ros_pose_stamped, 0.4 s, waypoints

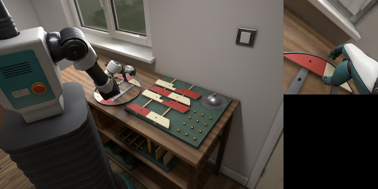R 489 -481 40, 13 -17 -98, 48 -85 22, 59, tips 15 10 124, 24 84 126, 6 84 125, -10 40 66, -22 40 59. Base. Camera -739 -221 814, 77 -21 -60, -34 -94 -11
pose: {position: {x: 0.4895, y: -0.4810, z: 0.0403}, orientation: {x: 0.961, y: 0.252, z: 0.040, w: 0.102}}
gripper: {position: 0.0592}
thumb: {thumb_x: 0.0150, thumb_y: 0.0097, thumb_z: 0.1243}
index: {index_x: 0.0237, index_y: 0.0838, index_z: 0.1256}
middle: {middle_x: 0.0065, middle_y: 0.0840, middle_z: 0.1254}
ring: {ring_x: -0.0099, ring_y: 0.0399, ring_z: 0.0658}
little: {little_x: -0.0216, little_y: 0.0395, little_z: 0.0591}
base: {forward: 0.0000, left: 0.0000, turn_left: 0.000}

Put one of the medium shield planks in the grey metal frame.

pose: {position: {x: 0.4889, y: -0.4811, z: 0.0815}, orientation: {x: 0.961, y: 0.253, z: 0.039, w: 0.102}}
gripper: {position: 0.0590}
thumb: {thumb_x: 0.0152, thumb_y: 0.0094, thumb_z: 0.1243}
index: {index_x: 0.0236, index_y: 0.0833, index_z: 0.1255}
middle: {middle_x: 0.0064, middle_y: 0.0834, middle_z: 0.1255}
ring: {ring_x: -0.0099, ring_y: 0.0407, ring_z: 0.0652}
little: {little_x: -0.0214, little_y: 0.0395, little_z: 0.0589}
base: {forward: 0.0001, left: 0.0001, turn_left: 0.000}
